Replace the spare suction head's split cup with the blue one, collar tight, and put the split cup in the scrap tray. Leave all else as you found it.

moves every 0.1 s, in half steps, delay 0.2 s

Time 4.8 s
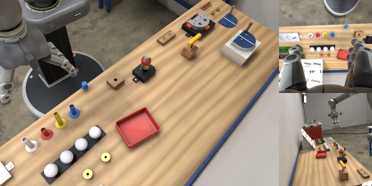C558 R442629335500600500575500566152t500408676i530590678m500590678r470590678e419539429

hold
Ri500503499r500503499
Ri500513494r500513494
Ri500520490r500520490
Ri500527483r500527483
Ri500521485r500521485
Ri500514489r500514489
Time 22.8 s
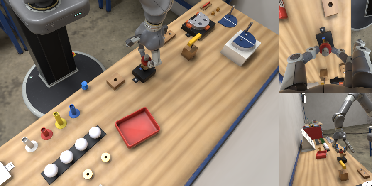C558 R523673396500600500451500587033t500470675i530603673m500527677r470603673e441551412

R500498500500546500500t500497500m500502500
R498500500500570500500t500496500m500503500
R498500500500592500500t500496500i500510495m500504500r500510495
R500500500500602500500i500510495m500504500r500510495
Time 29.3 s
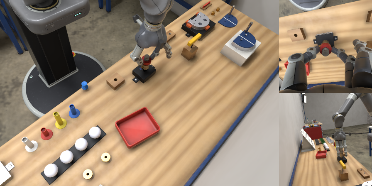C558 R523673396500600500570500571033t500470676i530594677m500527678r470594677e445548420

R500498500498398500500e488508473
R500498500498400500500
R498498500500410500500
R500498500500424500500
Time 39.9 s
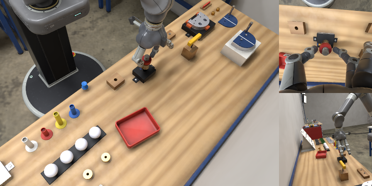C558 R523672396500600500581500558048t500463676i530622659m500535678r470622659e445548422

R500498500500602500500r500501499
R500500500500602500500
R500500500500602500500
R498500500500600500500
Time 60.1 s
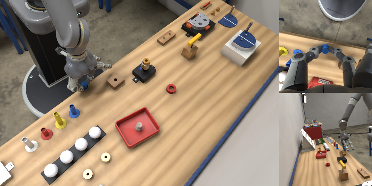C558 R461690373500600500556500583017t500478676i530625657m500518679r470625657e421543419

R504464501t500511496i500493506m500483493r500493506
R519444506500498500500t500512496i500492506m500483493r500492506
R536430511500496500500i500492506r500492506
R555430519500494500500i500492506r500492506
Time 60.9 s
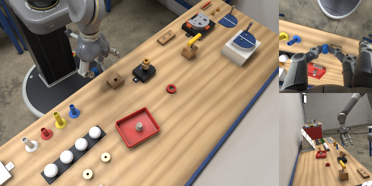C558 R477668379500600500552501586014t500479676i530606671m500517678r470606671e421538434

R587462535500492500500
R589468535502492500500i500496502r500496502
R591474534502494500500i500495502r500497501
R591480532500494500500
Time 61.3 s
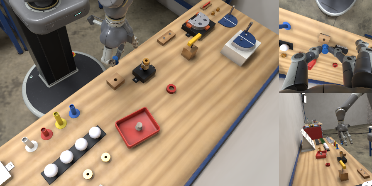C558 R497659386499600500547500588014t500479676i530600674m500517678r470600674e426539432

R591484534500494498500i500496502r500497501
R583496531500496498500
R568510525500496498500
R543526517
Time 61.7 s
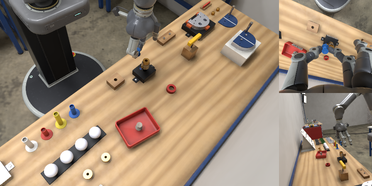C558 R517656394499600500544501590014t500479676i530596676m500517678r470596676e434543425

R519532506
R504524499
R498514498
R498506500
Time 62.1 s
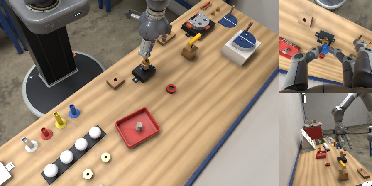C558 R523662396499600500543500590014t500479676i530595676m500517678r470596676e440546421

hold
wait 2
R500502500
R500508500
R500510500
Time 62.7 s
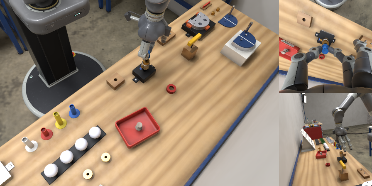C558 R523663396500600500543500590014t500479676i530595676m500517678r470596676e440546421

R500510502
R500512502
R500512500
R500512500
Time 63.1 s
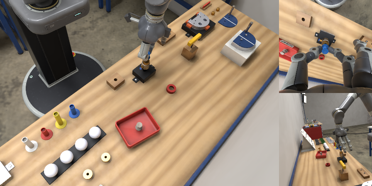C558 R523665396500600500543500590014t500479676i530595676m500517678r470596676e441547420

R500510500
R500510500
R500510500
R500510500
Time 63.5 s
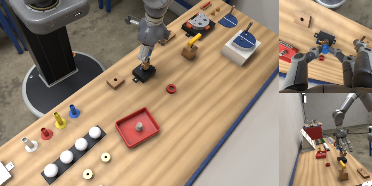C558 R523668396500600500543500590014t500479676i530595676m500517678r470596676e442547419

R500510500
R500508500
hold
hold
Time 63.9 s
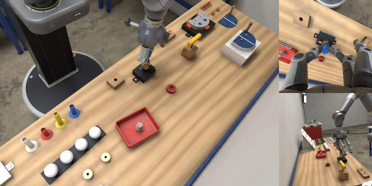C558 R523670396500600500543500591014t500479676i530595676m500517678r470596676e442548418

Rt500507498i500501499m500487496
Rt500492504i500509495m500508504r500508496
Rt500461508i500517491m500536507r500518489
Rt500443505i500523485m500555504r500521487
R500502500t500441497i500521485m500552499r500519487
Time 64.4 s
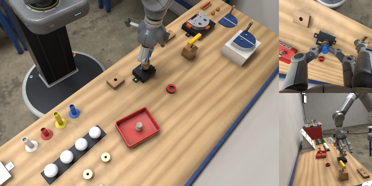C558 R523670396500600500543500591035t500469680i530604672m500527682r470604672e442548418

Rt500458492i500512490m500537494r500513490
Rt500479494i500507494m500524494
Rt500490497i500502498m500514496
Rt500494498
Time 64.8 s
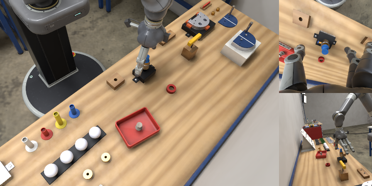C558 R523670396500600500543500590148t500412678i530623658m500583680r470623658e442548418

R500492500t500506498m500492499
R500476500t500511499m500489500
R500464498m500490500
R503462496500498500500t500509499m500490500
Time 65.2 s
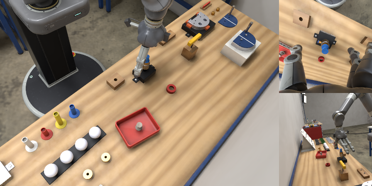C558 R523668396500600500543500590142t500415677i530624657m500581679r470624657e441547419

R520474485t500508499m500490499
R543490472500496502500t500507499m500490499
R561510460500494502500t500507500m500489500e544542450
R570528452500492500500t500507500m500488500
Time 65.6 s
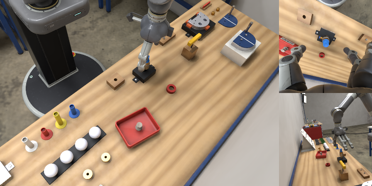C558 R528662393500600500541500591120t500425676i530624657m500569678r470624657e443548417

R572540450500490498500t500508500m500488500
R570548452500490498500t500508500m500488500
R561560458500490500500t500509500m500488499
R552570465498490498500t500509500m500488494
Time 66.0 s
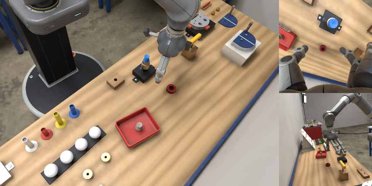C558 R543670382499600501534500594098t500433676i530624657m500555678r470624657e456562405

R535570475498492498500t500509500m500488488
R519562487t500510500m500493491
R507544495t500510500m500496493
R502524500t500509498m500497493
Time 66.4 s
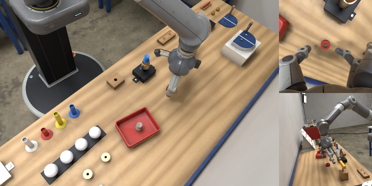C558 R552685376498600501529500596073t500443676i530624657m500539668r470624657e466574399

R498510500t500511491m500497495
Rt500512486
Rt500511489m500499500
Rt500507500i500497502m500493498r500498502
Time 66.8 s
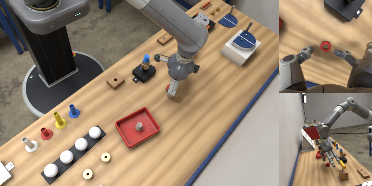C558 R552689376499600500529500596055t500457669i530624657m500535662r470624657e467575399

Rt500496505i500501500m500500499r500501500
R502506502t500499499m500502500
R502520502t500501493
R502530502
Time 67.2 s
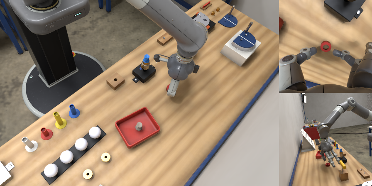C558 R552689376499600500529500596050t500460667i530624657m500534661r470625657e467575399

R500534500
R500530500
R500524500
R500516502
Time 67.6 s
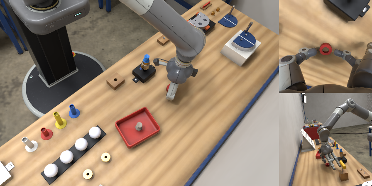C558 R552696376499600500529500596049t500463660i530625656m500535661r470625657e469579397

hold
R500502500t500499500
hold
hold
Rt500505499m500495499
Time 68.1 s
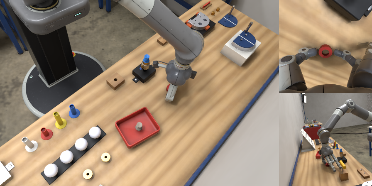C558 R552698376499600500529500596050t500462659i530625656m500535661r470625657e470580397

R500500500500502500500
hold
Rt500502499m500494499
Rt500504499
Rt500507500m500495500
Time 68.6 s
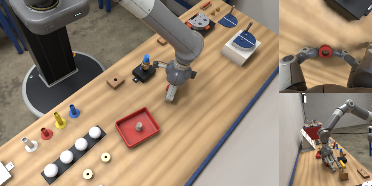C558 R552698376499600500530500595041t500466659i530625656m500531660r470625657e470580397

Rt500502499i500499501m500498499
R500496500t500504498i500495504m500493497r500496503
R500482500500498500500t500506497i500493506m500488495r500493506
R498464500500494500500t500507497i500492506m500488495r500493506
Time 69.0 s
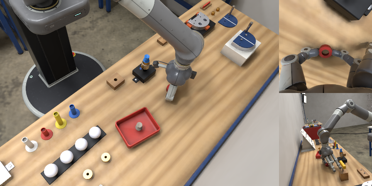C558 R552698376499600500530500595036t500469658i530624657m500529661r470625657e469579397

R493444505501486504500t500508497i500492506m500488495r500492506
R485430512501476506500i500492506r500492506
R478432517501470508500i500492505r500492506
R472440518501468510500i500492505r500492505
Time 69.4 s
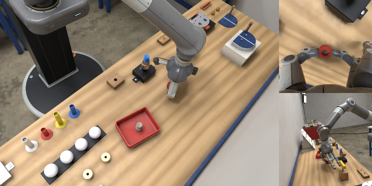C558 R551688377498600500522500598034t500469658i530615664m500527660r470615664e466574400

R472446518501466510500i500492505r500492505
R468452520501466510500i500492505r500492505
R465456523500468512500i500492505r500492505
R465460523499468510500i500491504r500494503
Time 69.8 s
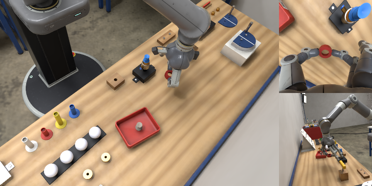C558 R545675381492600499496500600034t500469658i530605671m500527660r470606671e461567403

R463462527499468510500
R459464528497468510500
R454466532497468510500i500499501r500497501
R450468535497468510500
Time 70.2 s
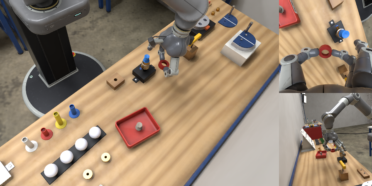C558 R537666387486599495471500596034t500469658i530595676m500527660r470599675e456559409

R450476533497474508500r500497501
R456490530497480506500
R472510520499486504500
R489524508
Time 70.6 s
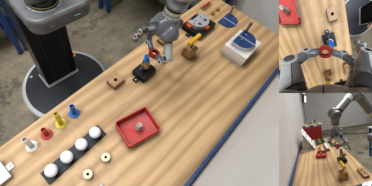C558 R526661394482598489451501587034t500469658i530595676m500527660r470595676e449552416

R496524501
R498516500500500502500
hold
hold
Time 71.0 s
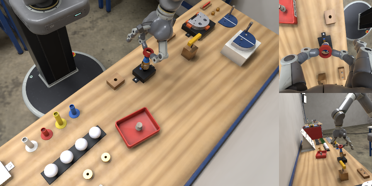C558 R524665396481597488447500585034t500469658i530595676m500527660r470595676e450552415

hold
R500500500
R500504500
R500510502
R500512502
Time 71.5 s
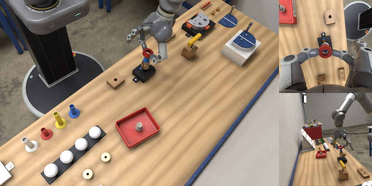C558 R524665396480597488447500585034t500469658i530595676m500527660r470595676e450553415

R500510500
R498510498
R498510498
R498508498
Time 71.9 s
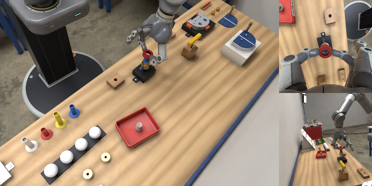C558 R524668396480597488447500585034t500469658i530595676m500527660r470595676e451553414

R500508500
R498508500
R498508498
R496508497
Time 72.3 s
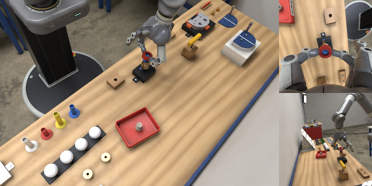C558 R523670396480597488447500585034t500469658i530595676m500527660r470595676e451554414

R496508499e497502490
R498508500502500498500
R500508500507500489500
R500508502512500480500
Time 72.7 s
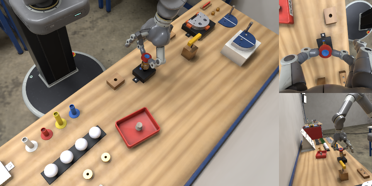C558 R523672396480597488447500585034t500469658i530595676m500527660r470595676e451554412

R498508500515500476500
R500508500515500474500
R502508500510500483500
R500508500
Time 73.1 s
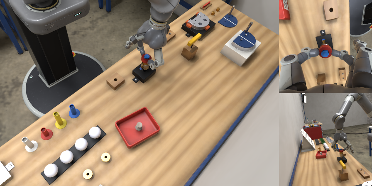C558 R523674396495600496447500585034t500470658i530595676m500527660r470595676e442552410

R500508500
R500508500502500500500
hold
R500500500500500500500
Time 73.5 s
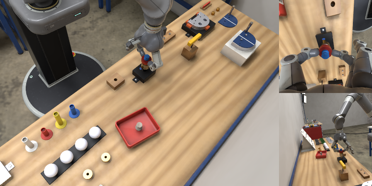C558 R523676396500600499447501585034t500470657i530595676m500527660r470595676e441552409

hold
hold
hold
hold
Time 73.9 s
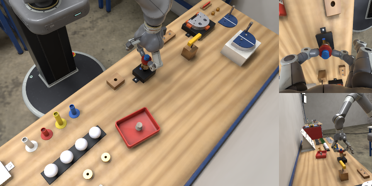C558 R523676396500600499447501585034t500470657i530595676m500527659r470595676e441552409

hold
R500500502500512500500
R500500502500530500500t500511496i500502499m500482493r500502499
R500500502502550500500t500514494i500501499m500478490r500501500
R500500500502568500500
R500502500500586500500t500515494i500499500m500478490r500499500
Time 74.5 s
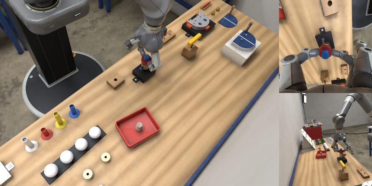C558 R523676396500600500461500592033t500470657i530596676m500527659r470596676e442551410

R500502500500596502500
R500500500500600502500r500499500
R500500500500602500500
R500500500500602498500
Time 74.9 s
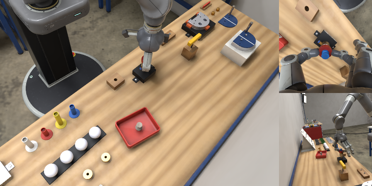C558 R523676396500600500528500596033t500470657i530595676m500527659r470595676e445550415

R500502500502600500500
R500502500502600500500
R498500500500600500500
R498502500500600500500
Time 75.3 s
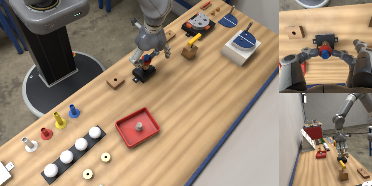C558 R523676396500600500588500548033t500470657i530595676m500527660r470595676e447549420

R498502500500600500500
R498502500500602500500
R500502500500602500500
R498502500500600500500
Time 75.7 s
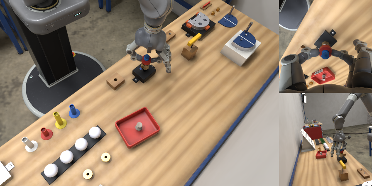C558 R523676396500600500596500471033t500471657i530595676m500527660r470595676e449548425

R498502500500600498500
R498502500500600498500
R498502500500600500500
R498502500500600500500
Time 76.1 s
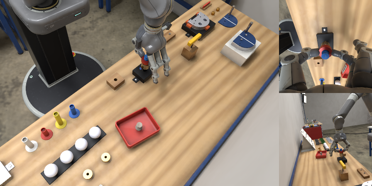C558 R523676397501600500547500412033t500471657i530595676m500527660r470595676e451547429

R498502500500602500500
R498502502500600500500
R498502502500600500500
R498502502500600500500
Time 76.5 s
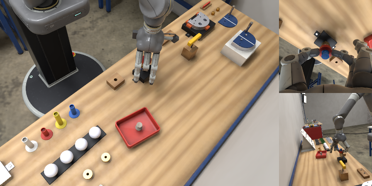C558 R523676397501600500471501404033t500471657i530595676m500527660r470595676e453547433

R498502502500600502500
R498502502500602502500
R498502502500602500500
R498502502500600500500e508500513
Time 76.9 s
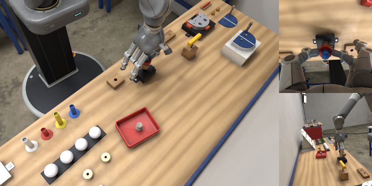C558 R524676396500600500412501453033t500471657i530595676m500527660r470595676e456548438

R498502502500596500500e508502513
R498502502500582502500e508502515
R498502502500564502500
R498502502500536500500
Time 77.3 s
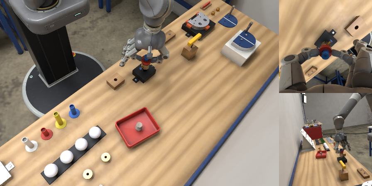C558 R523676396501600500404501527033t500471657i530595676m500527660r470595676e457548441

hold
hold
R500500500500500500500
hold
